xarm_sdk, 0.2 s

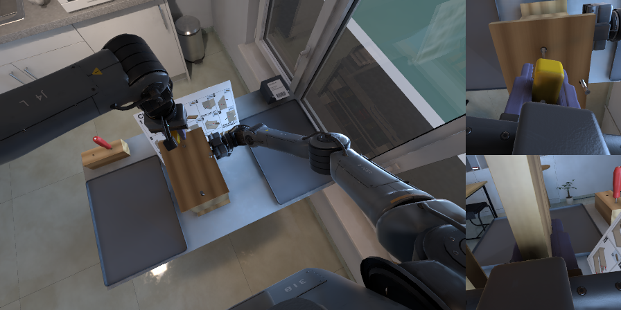R 505 11 220, 0 100 0, 100 0 0, 20. L 505 29 423, 0 0 -100, -27 -96 0, 26. Base. Camera 209 -21 963, 30 -13 -94, -40 -92 0
right.set_servo_cartesian([505.3, 11.3, 220.5, -28.1, -89.8, -61.9])
right.set_gripper_position(183)
left.set_servo_cartesian([505.5, 29.3, 422.7, -179.9, -0.2, -15.6])
left.set_gripper_position(231)
base.move(0.0, 0.0, 0.0)

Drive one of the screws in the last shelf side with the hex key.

right.set_servo_cartesian([504.6, 11.5, 220.6, -103.9, -89.7, 14.4])
right.set_gripper_position(1)
left.set_servo_cartesian([505.0, 29.0, 420.0, -179.9, -0.1, -15.7])
left.set_gripper_position(0)
